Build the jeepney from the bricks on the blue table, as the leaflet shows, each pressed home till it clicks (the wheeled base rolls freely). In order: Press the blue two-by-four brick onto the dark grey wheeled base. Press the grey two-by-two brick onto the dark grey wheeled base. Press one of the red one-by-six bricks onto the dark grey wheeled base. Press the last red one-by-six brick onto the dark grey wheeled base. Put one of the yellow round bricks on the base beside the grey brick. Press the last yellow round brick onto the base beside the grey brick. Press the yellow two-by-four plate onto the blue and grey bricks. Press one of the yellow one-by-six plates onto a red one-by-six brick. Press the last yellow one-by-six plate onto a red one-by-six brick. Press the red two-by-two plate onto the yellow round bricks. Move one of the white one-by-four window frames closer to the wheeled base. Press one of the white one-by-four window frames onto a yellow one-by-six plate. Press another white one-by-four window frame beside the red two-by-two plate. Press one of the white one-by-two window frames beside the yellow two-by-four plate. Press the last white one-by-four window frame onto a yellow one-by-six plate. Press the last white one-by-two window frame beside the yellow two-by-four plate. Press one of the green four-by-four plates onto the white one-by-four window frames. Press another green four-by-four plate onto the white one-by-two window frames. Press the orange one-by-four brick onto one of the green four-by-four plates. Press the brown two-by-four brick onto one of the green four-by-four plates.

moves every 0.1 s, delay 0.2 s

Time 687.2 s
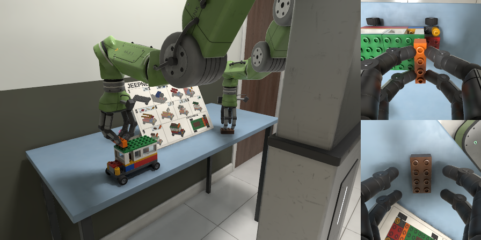C518 R559591514501600500497500400055t518464647i518536646m482535647r482464647e574509441 L453569416500600501426501433009t518511646i518486645m482487646r482512646e506507359

R500506499 L502502500
R500508499 L502502500499500501500
R500509500 L501502499
R499509500 L501502499
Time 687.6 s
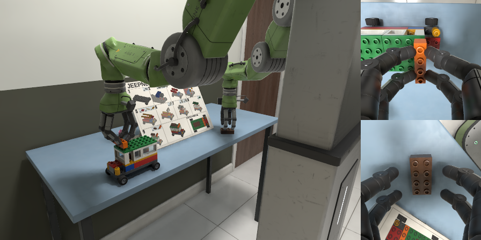C518 R559593514501600499497500400055t518464647i518536646m482535647r482464647e573510442 L454570416499600501426500433009t518511646i518486645m482487646r482512646e507507359

R499508499 Li500531482
R500506498
R501503499
hold
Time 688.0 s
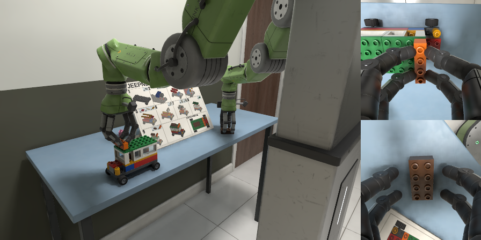C518 R559597514501600499497499400055t518464647i518536646m482535647r482464647e573511443 L454571416498600500426499433009t518511646i518486645m482487646r482512646e507507359

hold
hold
R500500499
hold
R500500498 L501500499
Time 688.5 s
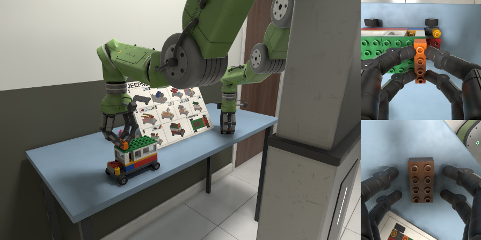C518 R559598514501600500497500400055t518464647i518536646m482535647r482464647e573511443 L454571416498600500426499433009t518511646i518486645m482487646r482512646e507507359

Rt500503500i500497500m500497500r500503500 L501501499
Rt500509500i500492500m500492500r500509500
R500499499t500512500i500488500m500488500r500512500 L500501499
Rt500512500i500488500m500488500r500512500
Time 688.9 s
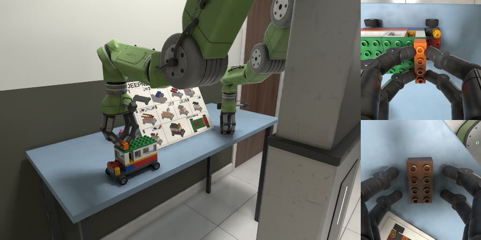C518 R559598514501600500497500400050t518467647i518533647m482533647r482467647e573511443 L454571416498600500426499433009t518511646i518486645m482487646r482512646e507508359

Rt500511500i500488500m500488500r500512500 L500501499
Rt500504499i500495499m500495499r500506499
Rt500511495i500484494m500484494r500516494
Rt500519491i500472487m500473487r500527487 L500501499
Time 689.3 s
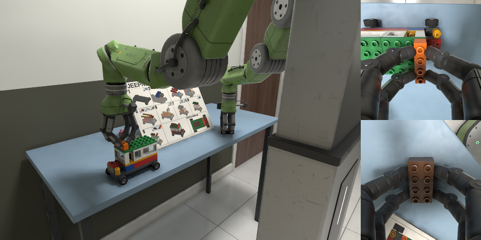C518 R559598514501600500497500400028t518479647i518523647m482523647r482478647e573511442 L454572416498600500426499433009t518511646i518486645m482487646r482512646e507508359

Rt500523490i500468485m500468485r500532485
Rm500468485r500531485
Rr500531485
Ri500468485
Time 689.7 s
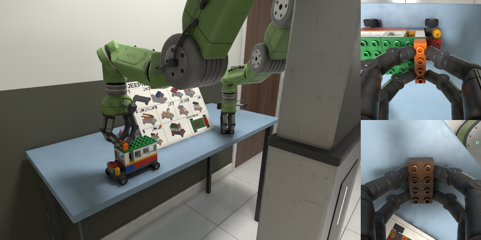C518 R559598514501600500497500400025t518480646i518521646m482521646r482480646e573511442 L454572416498600500426499433009t518511646i518486645m482487646r482512646e507508359

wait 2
L501502499
hold
L501503499
L501504499
L501505498
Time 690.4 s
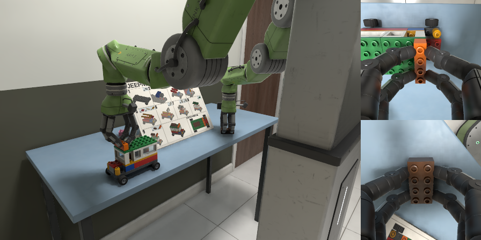C518 R559598514501600500497500400025t518480646i518521646m482521646r482480646e573511442 L454572416498600500426499433009t518511646i518486645m482487646r482512646e507508359

L501506498
L501507497
L501508497
L501508497
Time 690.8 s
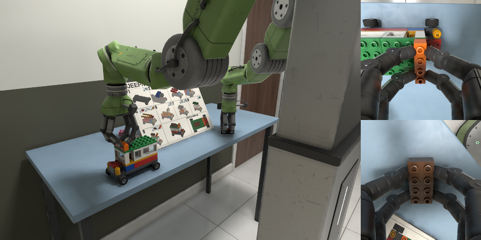C518 R559598514501600500497500400025t518480646i518521646m482521646r482480646e573511442 L454573416498600500426499433009t518511646i518486645m482487646r482512646e507508358

hold
L502508497i500530483
L502509497i500530484r500469482
hold
